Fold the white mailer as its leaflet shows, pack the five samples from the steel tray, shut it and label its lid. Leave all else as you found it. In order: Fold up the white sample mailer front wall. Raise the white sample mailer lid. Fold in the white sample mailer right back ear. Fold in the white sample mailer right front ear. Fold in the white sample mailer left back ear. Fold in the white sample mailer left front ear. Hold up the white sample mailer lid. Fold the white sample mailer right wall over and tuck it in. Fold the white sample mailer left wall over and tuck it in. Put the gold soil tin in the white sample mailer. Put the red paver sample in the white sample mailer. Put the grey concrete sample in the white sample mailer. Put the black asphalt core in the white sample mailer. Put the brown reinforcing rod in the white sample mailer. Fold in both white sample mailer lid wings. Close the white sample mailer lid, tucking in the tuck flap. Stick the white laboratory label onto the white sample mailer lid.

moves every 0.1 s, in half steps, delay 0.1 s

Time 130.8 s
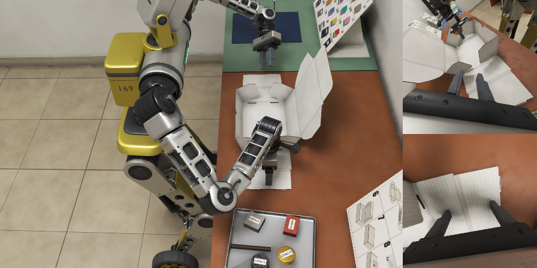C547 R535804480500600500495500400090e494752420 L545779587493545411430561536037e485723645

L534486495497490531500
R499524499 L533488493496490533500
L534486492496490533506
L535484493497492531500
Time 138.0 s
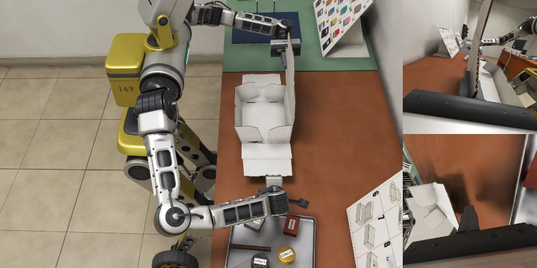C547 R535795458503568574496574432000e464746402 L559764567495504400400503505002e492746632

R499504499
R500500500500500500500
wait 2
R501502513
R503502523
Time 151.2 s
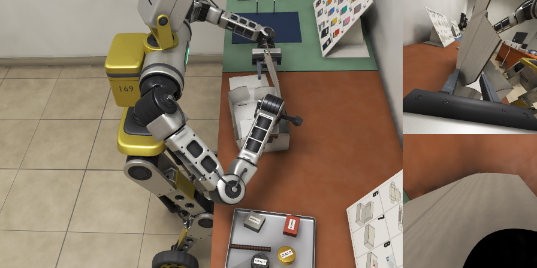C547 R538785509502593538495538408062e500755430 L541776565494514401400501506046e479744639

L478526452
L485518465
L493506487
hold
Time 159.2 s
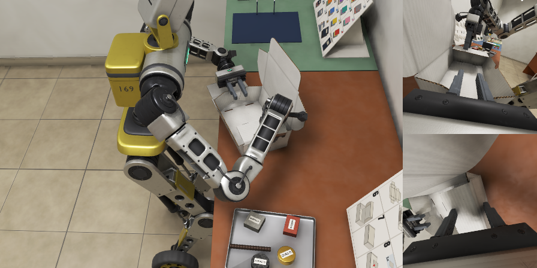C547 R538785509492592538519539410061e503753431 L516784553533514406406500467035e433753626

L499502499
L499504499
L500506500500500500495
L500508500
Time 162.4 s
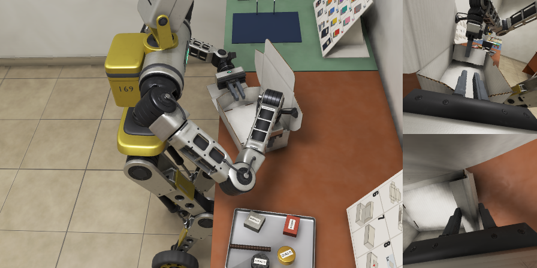C547 R536794506497600509532510406031e508752436 L516786553532514406405500468015e434754625

R499514499492500497500
R500514497492500497500
R500510497
hold
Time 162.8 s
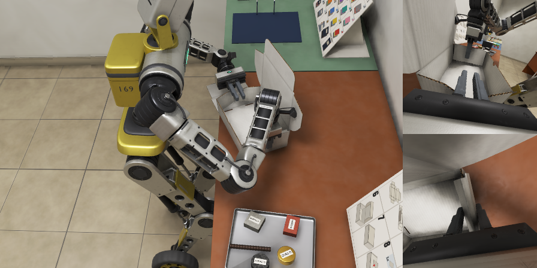C547 R536796505499600503533503406029e509752438 L516786553532514406405500468015e434754625

hold
R501502499
R501504499497500500494
R501506496
R501508496496500499493
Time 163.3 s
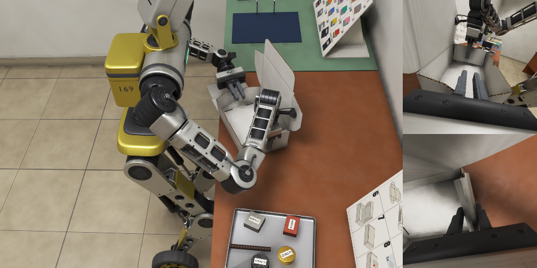C547 R536797505499600502532503405024e509752438 L516786553532514406405500468015e434754625

R503510494494500500500
R500512494494500500494
R500512494
R499512496500500500492
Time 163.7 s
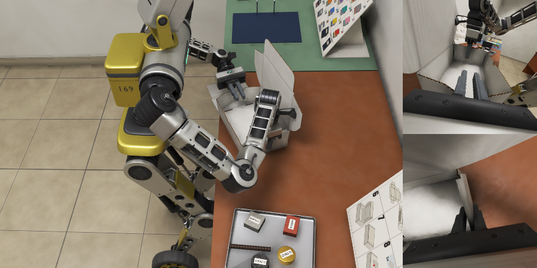C547 R536797504500600500533500405015e509751438 L516786553532514406405500468015e434754625

R499512493500500500492
R497512497499500501495
R497512497499500501495
hold
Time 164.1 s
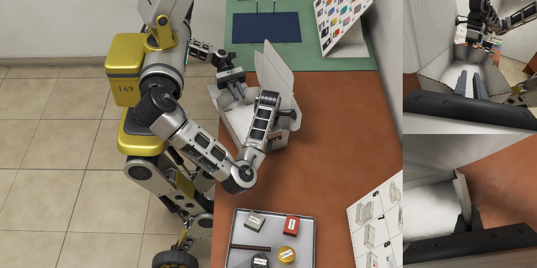C547 R536798503500600500533500405008e509751437 L516786553532514406405500468015e434754625

hold
hold
hold
R497514497
R497516497
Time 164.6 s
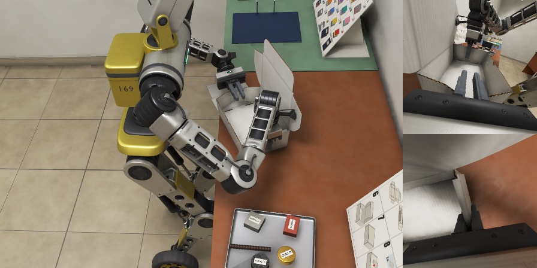C547 R536798503500600500533500405008e509751437 L516786553532514406405500468015e434754625

R497518497
R497520497e490512501
R497522497
R497524497
R497526497
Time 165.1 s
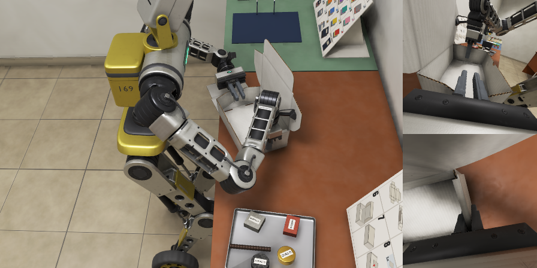C547 R536798503500600500533500405008e508752437 L516786553532514406405500468015e434754625

R497528497
R497530497
R497532497
R497534497
R497536497
R497538497
R497540497
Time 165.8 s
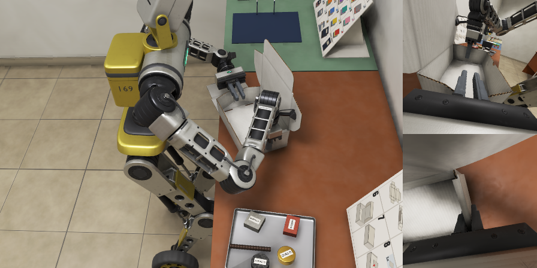C547 R536798503500600500533500405008e508752437 L516786553532514406405501468015e434754625

R503502500 L503502500
R500502497
L503502500500500500500
R497502500
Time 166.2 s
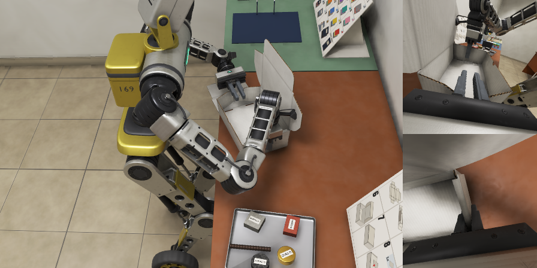C547 R537798503500600500533500405008e508752437 L516786553532514406405500468016e434754626

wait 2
R497502500499500501504
R497504500
R497506500
R497508500
R497512500
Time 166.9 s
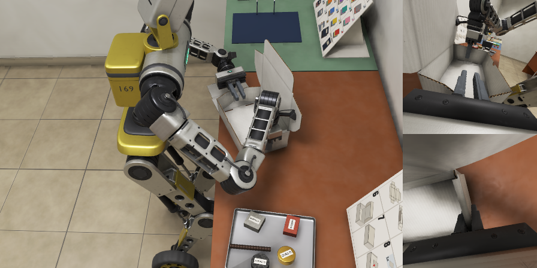C547 R536798503500600500532500405009e508752437 L516786553532514406405500468016e434754625

R497514500
R497516500
R497518500
R497522500
R497524500
R497526500
R497528500
R497530500
R496532499499500501504
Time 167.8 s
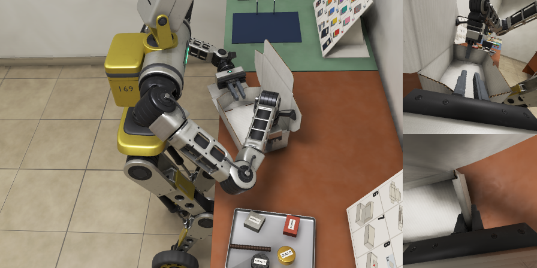C547 R536798503501600500532500405009e508752437 L516786553532514406405500468016e434754625

R496532499
R496532499
R496532499
R496528499
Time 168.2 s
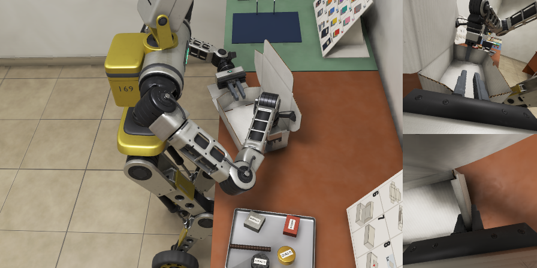C547 R536800503501600500532500405009e508752437 L516786553532514406405500468016e434754625

hold
hold
R496514499499500504514 L503504500
R496504499499500504504 L504504501
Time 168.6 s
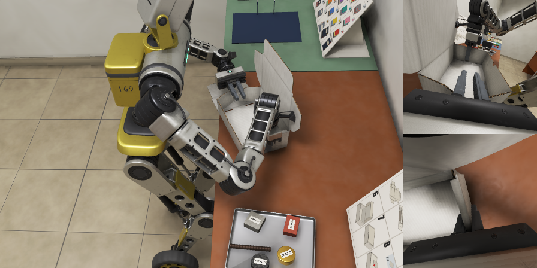C547 R536801503500600500532500405023e507753437 L516786553532514406405500468016e434754625

R503492500500500500494 L504506501
L503508500
R501498499499500499495
L500508500500500500495
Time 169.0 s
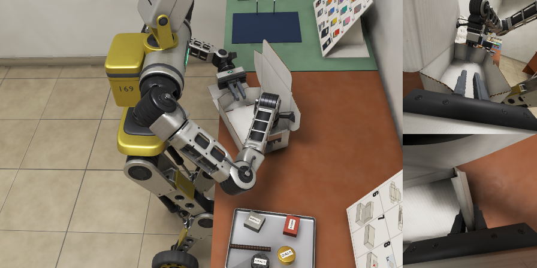C547 R536800502500600499532499405013e508752437 L517786553532514406405500468016e434755625

L500510500
L500510500
L500510500
L500510500499500501495
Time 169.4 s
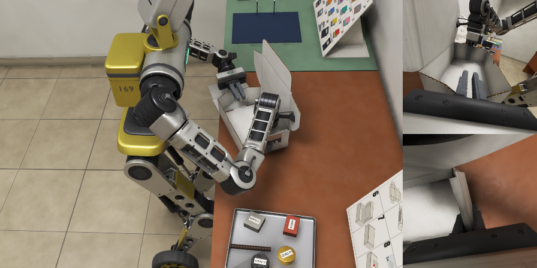C547 R536800502500600499532499405013e508752437 L517787553532514406405501468011e434755625

L500512500
L500508500
hold
hold
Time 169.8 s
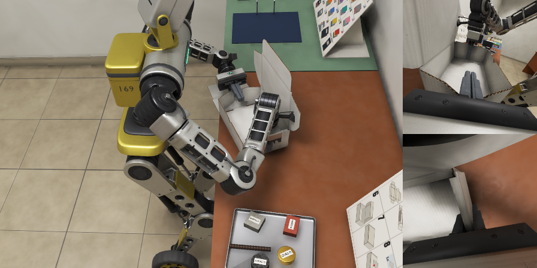C547 R536800502500600499532499405013e508752437 L517788553532514406405500468001e435755625

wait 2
R499500501501500501495
R500502503
R499502504
R497500506503500500497
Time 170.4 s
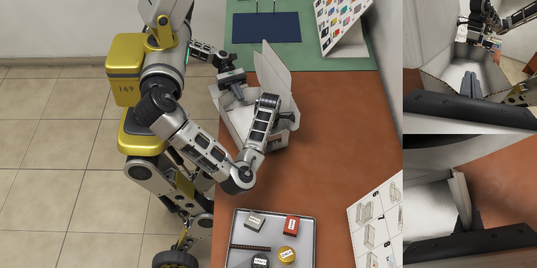C547 R536800502500600499532499405009e508752437 L517788553532514406405500468001e435755625

hold
R499500507
R499500507503500500497
hold
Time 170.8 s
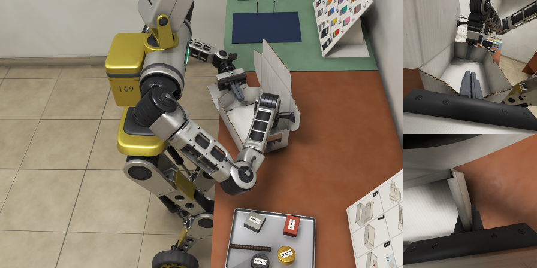C547 R536800502500600499532499405009e508752437 L517788553532514406405500468001e435755625

hold
R497502506
R497504506
R499506504
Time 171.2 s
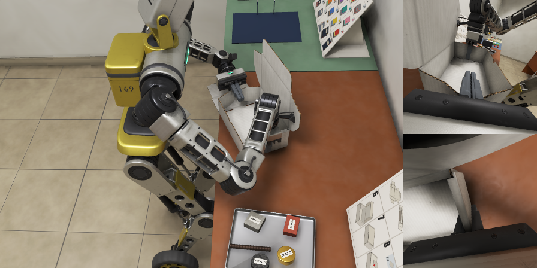C547 R536801502500600499532499405009e508752437 L517788553532514406405500468001e435755625

R500506506
R500508506
R499510504
R499512504
R499514504
R499518504
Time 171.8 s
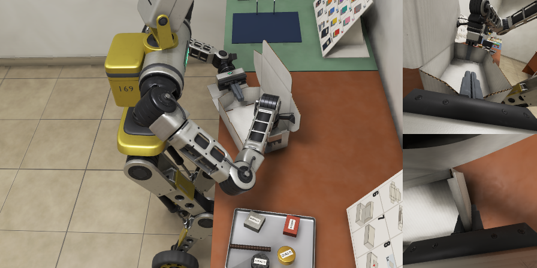C547 R536801502499600500532500405009e507752437 L517788553532514406405500468001e435755625

R499520504
R499524504
R499526504
R499528504
R499532504
R499534504501500501504
hold
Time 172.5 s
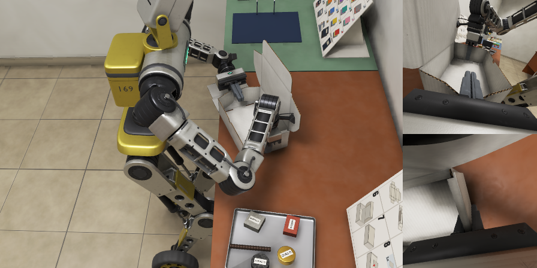C547 R536802503500600500532500405009e507752437 L517788553532514406405500468001e435755625

hold
R496526504
hold
hold
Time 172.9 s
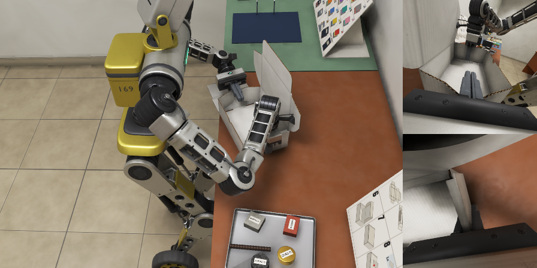C547 R536803503500600500532500405009e507753437 L517788553532514406405500468001e435755625

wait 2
R496520504501500501507
R496514501501500501514e492510503
R496508501500500503505
R496504501501500501500
R496500501504500493500
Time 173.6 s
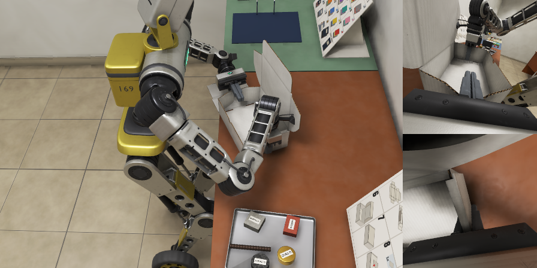C547 R536803503500600500532500405014e506754437 L517788553532514406405500468001e435755625

R497494500506500486497
R497492500509500480500
R499494501509500477500
R499496501507500476500
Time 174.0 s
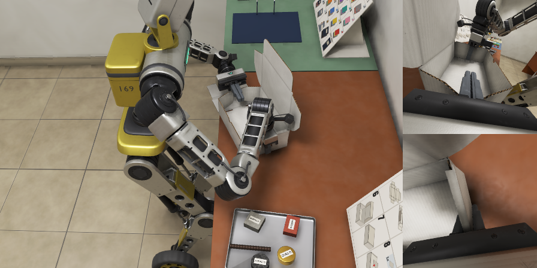C547 R536802502514599505532500405012e503754432 L517788553532514406405500468001e435755625

R500496503509500477500
R500494503509500477500
R501494501509500477504
R500496500506500486500
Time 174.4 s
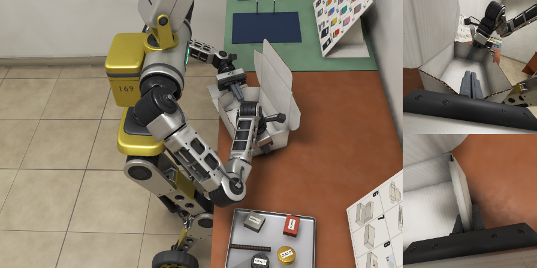C547 R536800503531595511532500405016e499754428 L517788553532514406405500468001e435755625

R500500500503500494500
R500500500501500499496
R500500500
hold
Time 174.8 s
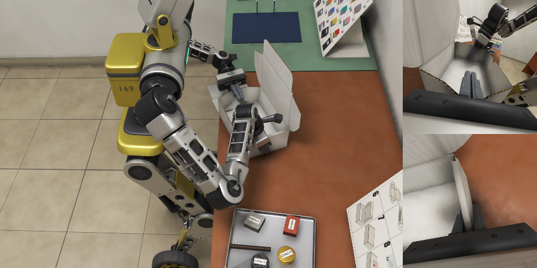C547 R536800503533594512532501405014e498755427 L517788553532514406405500468001e435755624

hold
hold
R501502501499500499497
R503502503500498497500
R503502503500498497497
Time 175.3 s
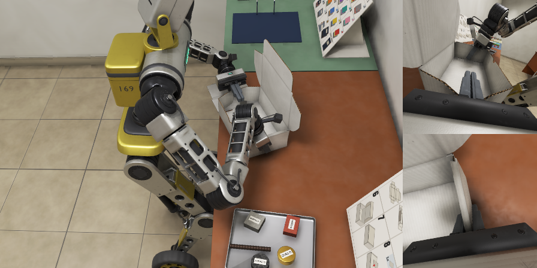C547 R536800503534593512532500405012e498755427 L517788553532514406405500468001e435755624

hold
hold
hold
R501502501
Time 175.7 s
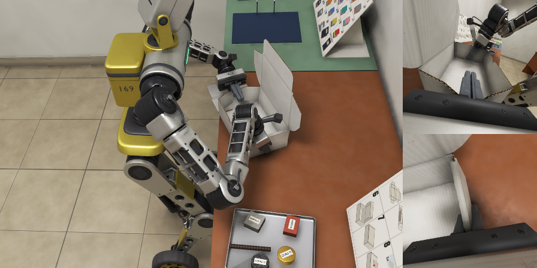C547 R536801503534593511533499405009e498755427 L517788553532514406405500468001e434755624

R501504501
R499506501
R499506501
R499508501
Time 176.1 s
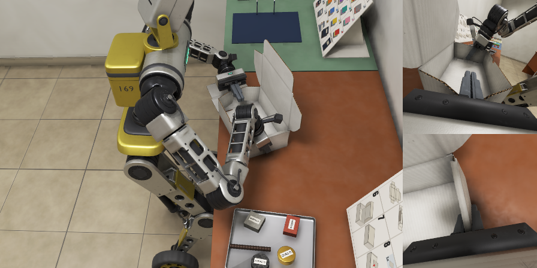C547 R536801503534593512533500406009e498755427 L517788553532514406405500468001e435755624

R500510500
R500512500
R500516500
R500518500
R499518501
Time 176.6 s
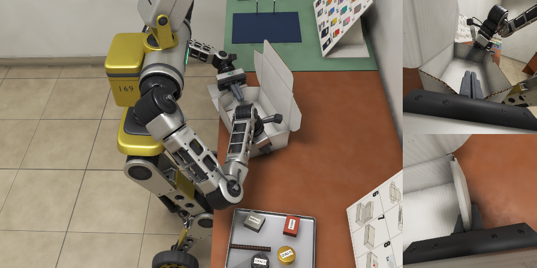C547 R536801503535593512533500406009e498755427 L517788553532514406405500468001e435755624

R499520501
R499522501
R499524501
R499526501
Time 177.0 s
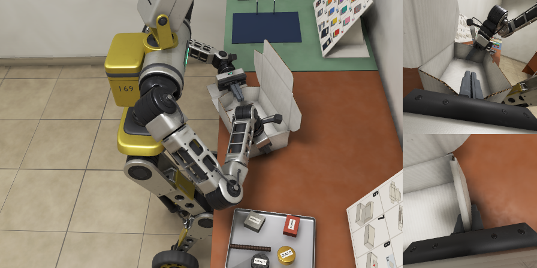C547 R536802503535593512533500406009e498755427 L517788553532514406405500468001e435755624

R499528501
hold
hold
hold
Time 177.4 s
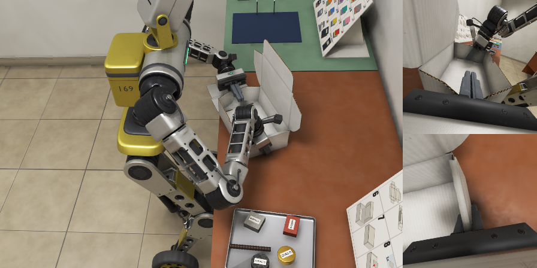C547 R536802503534593511533500405009e498755427 L517788553532514406405500468001e435755624

hold
hold
hold
hold
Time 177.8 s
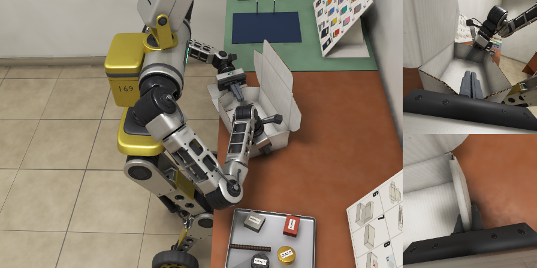C547 R536802503534593511533499405009e498755427 L517788553532514406405500468001e435755624

hold
hold
hold
hold
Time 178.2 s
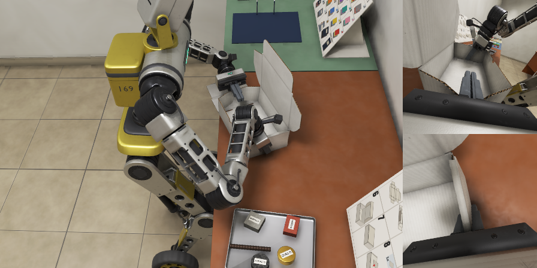C547 R536802503534593511533499405009e498755427 L517788553532514406405500468001e435755624

hold
hold
hold
hold
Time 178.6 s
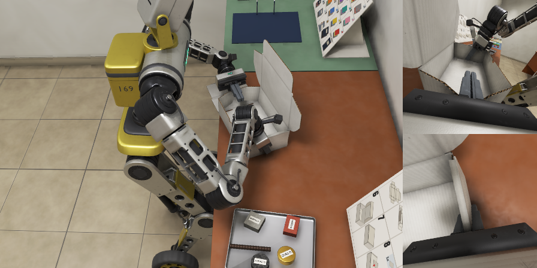C547 R536802503534593511533499405009e498755427 L517788553532514406405500468001e435755624

hold
hold
hold
hold
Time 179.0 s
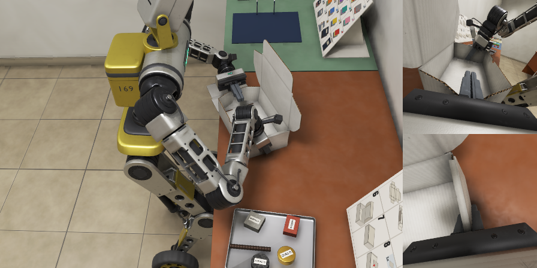C547 R536802503534593511532499405009e498755427 L517788553532514406405500468001e435755625

hold
R499528501
R499530501
R499532501
